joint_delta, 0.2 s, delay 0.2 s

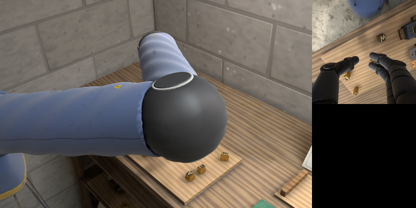R joints 118 52 -117 132 -71 9 95, 580 -247 89, 3 8 -100, 29 95 9, 27, tips 0 -25 177, 15 24 178, -15 24 178. Torso joints 580. Camera 226 -997 829, 33 75 -57, 90 -44 -6

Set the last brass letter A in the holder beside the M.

R510563478475459469690500t500500500i500500500m500501500
